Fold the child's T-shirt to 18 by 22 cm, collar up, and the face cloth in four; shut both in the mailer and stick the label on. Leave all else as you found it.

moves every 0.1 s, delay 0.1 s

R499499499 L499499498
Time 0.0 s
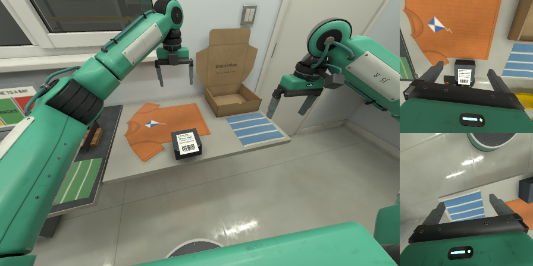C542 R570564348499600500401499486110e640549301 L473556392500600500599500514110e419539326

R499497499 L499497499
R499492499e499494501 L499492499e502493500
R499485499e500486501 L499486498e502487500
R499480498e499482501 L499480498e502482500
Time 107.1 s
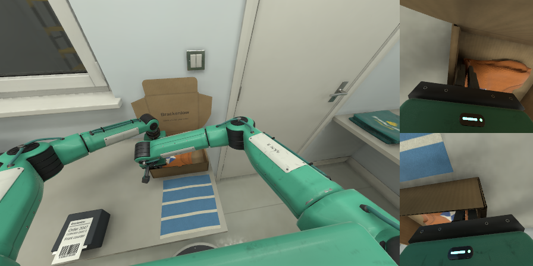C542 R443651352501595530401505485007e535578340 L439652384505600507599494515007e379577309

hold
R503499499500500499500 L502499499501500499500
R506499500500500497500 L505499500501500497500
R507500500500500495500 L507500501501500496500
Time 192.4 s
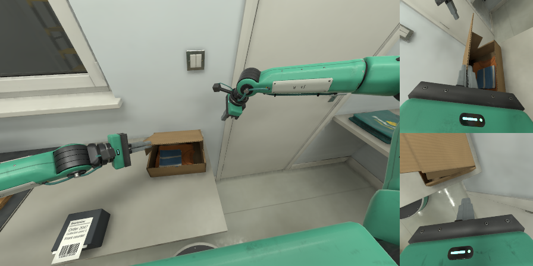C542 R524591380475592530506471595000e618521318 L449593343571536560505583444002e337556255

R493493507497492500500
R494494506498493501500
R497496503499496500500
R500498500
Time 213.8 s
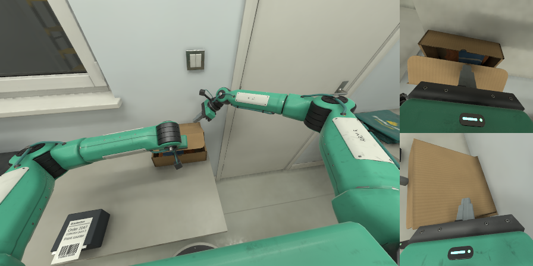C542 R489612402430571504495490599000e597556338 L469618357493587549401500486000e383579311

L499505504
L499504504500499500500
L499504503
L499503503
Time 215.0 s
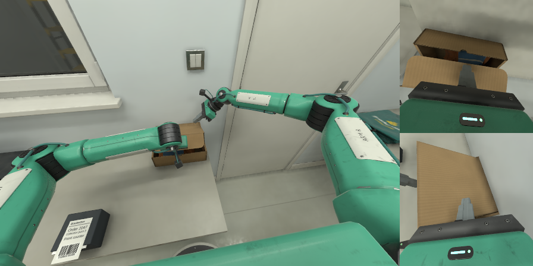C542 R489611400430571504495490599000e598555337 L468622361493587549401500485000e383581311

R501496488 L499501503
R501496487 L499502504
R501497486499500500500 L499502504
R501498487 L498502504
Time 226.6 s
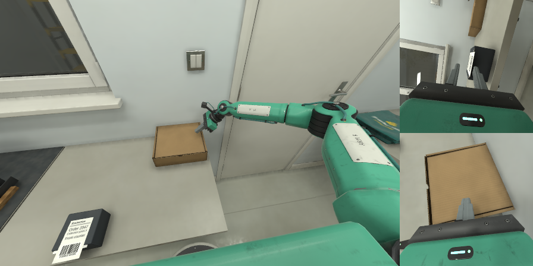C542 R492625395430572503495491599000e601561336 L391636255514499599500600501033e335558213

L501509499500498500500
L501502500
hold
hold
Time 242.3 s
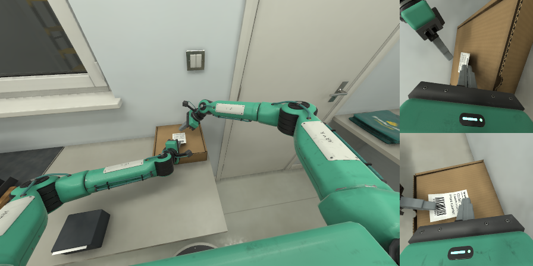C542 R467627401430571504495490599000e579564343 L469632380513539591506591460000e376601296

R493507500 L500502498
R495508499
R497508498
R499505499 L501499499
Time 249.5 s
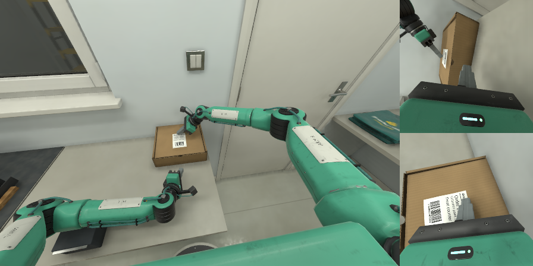C542 R464635401429571504495490599000e574570344 L474643345514539591506591460000e375615284

R502504492
R502504489
R502503490
R501503490
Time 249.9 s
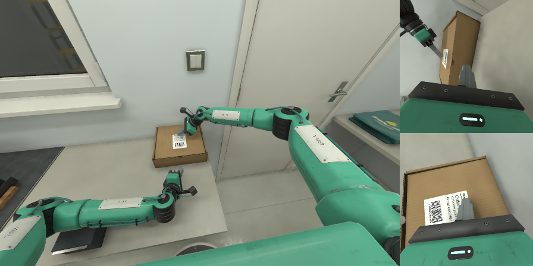C542 R464635399429570505496489599000e576570343 L474643344514539591506591460000e375615284

R501503491
R501503490
R501503492
R501503495
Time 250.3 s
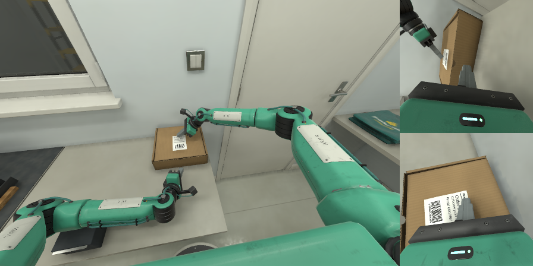C542 R464635396429571505496489599000e578569343 L474643344514539591506591460000e375615284

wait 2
R501503496
R502504493
R502504489
R502504487
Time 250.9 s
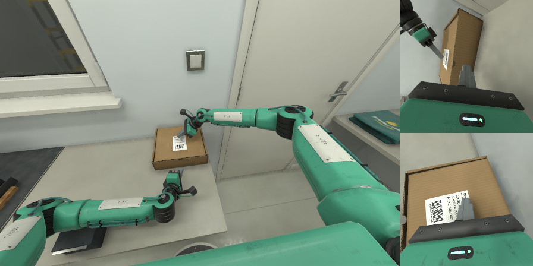C542 R465635395429570505496489599000e579568343 L474643344514539591506591460000e375615284

R502503487
R502503487
R502503487
R502504487
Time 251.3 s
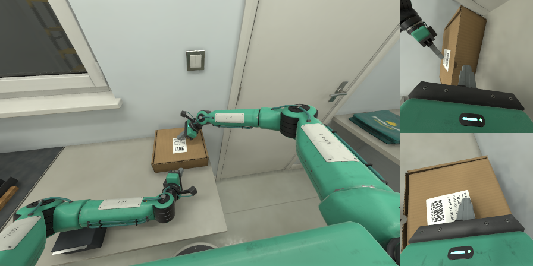C542 R465635390429571505496489599000e581567342 L474643344514539591506591460000e375615284

R502504487
R502503488
R502503489
R502504490
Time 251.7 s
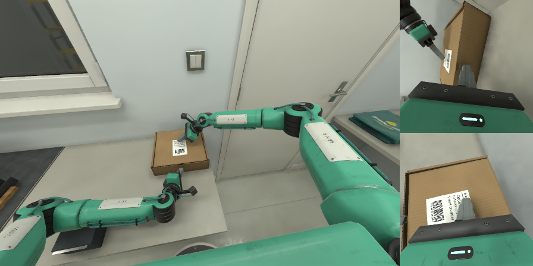C542 R466635386429571505496489599000e583565342 L474643344514539591506591460000e375615284

R502504491
R501504490
R501504490
R501504490
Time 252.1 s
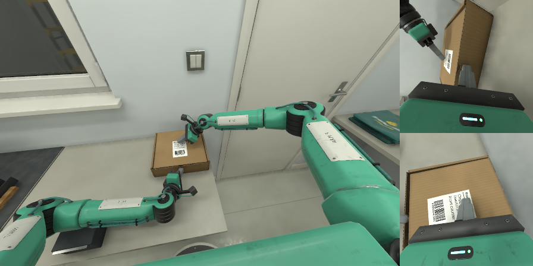C542 R466635383429571505496489599000e585564342 L474643344514539591506591460000e375615284

R502504489
R502504489
R501504490
hold
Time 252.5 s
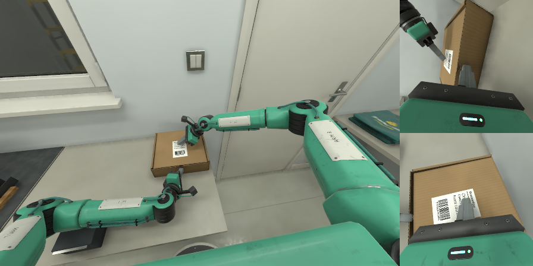C542 R467635380429570505496489599000e586562341 L474643344514539591506591460000e375615284

hold
hold
R500504496
R500504493
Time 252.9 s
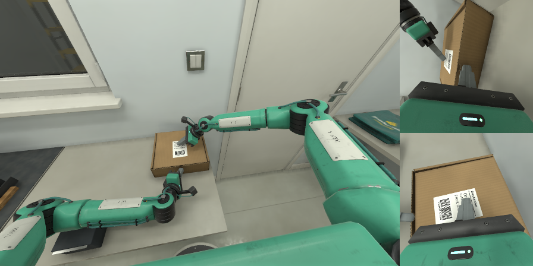C542 R467635380429571505496489599000e586562342 L474643344514539591506591460000e375615284

R501504491
R501504490
R501504490
R501504489
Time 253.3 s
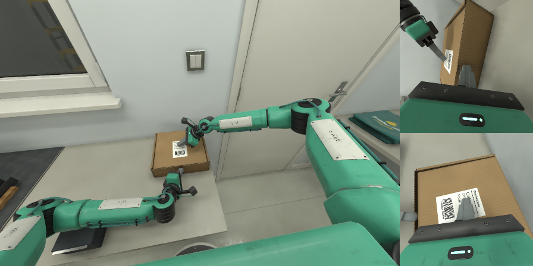C542 R467635377429570505496489599000e587561341 L474643344514539591506591460000e375615284

R501504489
R501504490
R502504490
R502504489
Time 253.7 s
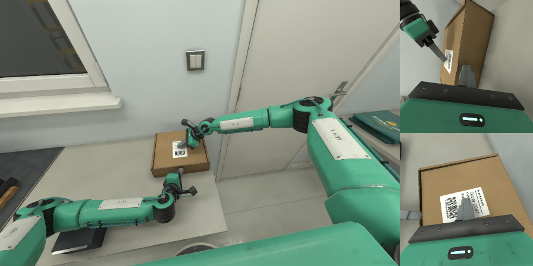C542 R468635374429571505496489599000e587560341 L474643344514539591506591460000e375615284

R501504490
R501504490
R501504489
R501504489
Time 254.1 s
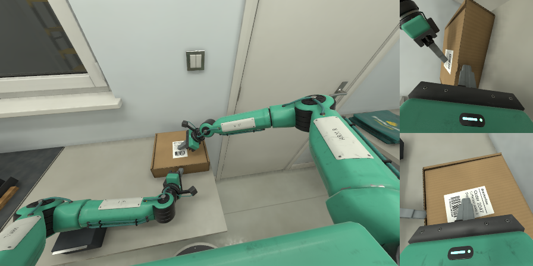C542 R468635372429570505496489599000e588558341 L474643344513539591506591460000e375615284

R501504489
R501504490
R501504490
R501504489
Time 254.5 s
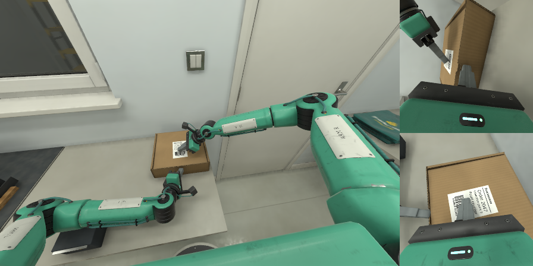C542 R469635369429570505496489599000e589556341 L474643344514539591506591460000e375615284

R501504489
R501504489
R501504489
R501504488
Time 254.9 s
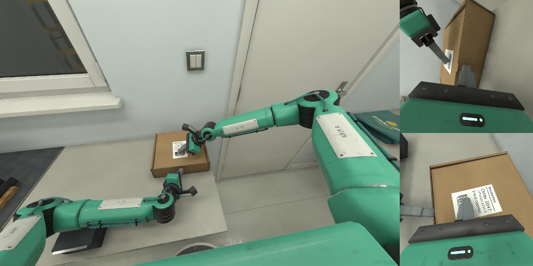C542 R469635366429571505496489599000e589554341 L474643344514539591506591460000e375615284

R501504488
R501504489
R501504490
hold
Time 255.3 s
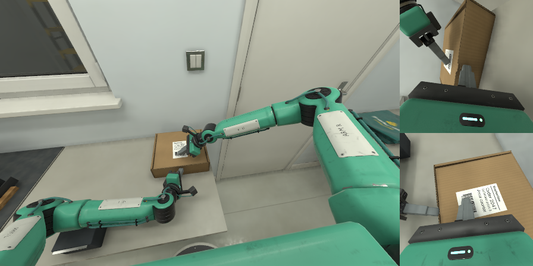C542 R470635363429571505496489599000e589552341 L474643344514539591506591460000e375615284

R500504494
hold
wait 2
R500501497
R500499497
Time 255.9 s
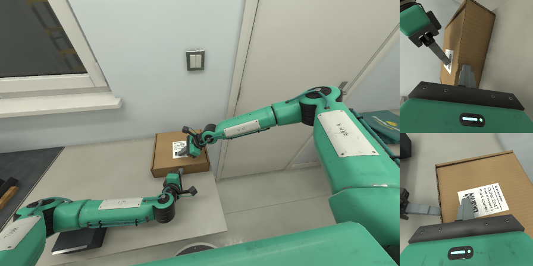C542 R470635362429571505496489599000e589551341 L474643344513539591506591460000e375615284

R500496498499500499500 L500499500
R500493498 L500499498500499500500
R501490499499500499500 L500498495
R502488499 L501496492
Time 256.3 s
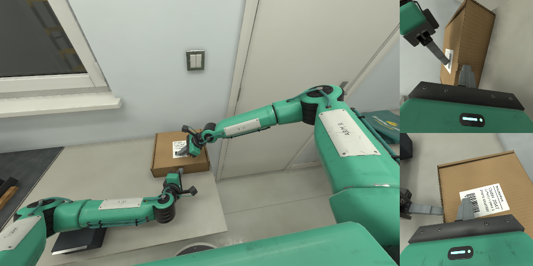C542 R470634361430572504495490599000e589550340 L474643344513539591506591460000e375615284

R502487499500500499500 L500495489
R504486499501500497540 L499494486
R506485499502500496540 L498493485502501500500
R508483499502501496540 L498492486503502500540
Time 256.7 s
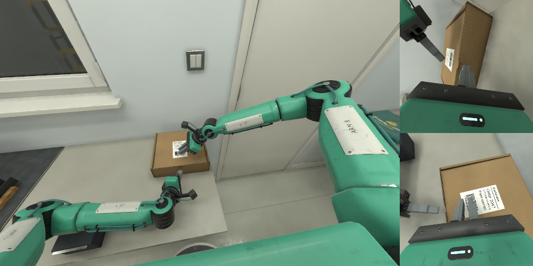C542 R471628362433574504495490599021e590546340 L473640339513539591506591460000e375616282

R511482500502501495540 L498492486505502501540e492498495
R514481500502500495540 L497492486507503501540e492497494
R518480500501500495539 L494492486508503501540e489496491
R520479500501501495500 L493492485507503501540
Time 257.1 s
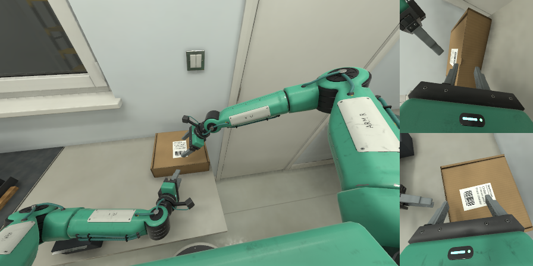C542 R477620362438578507495488599101e592537338 L472637334516532594504595468050e372615280

R521478500502501495500 L492492485507503501540
R523477500502500496500 L490492486507503501530
R524477501502501496500e519485487 L489493486507503501500
R525477500501501496500e516485487 L490493486507503500500
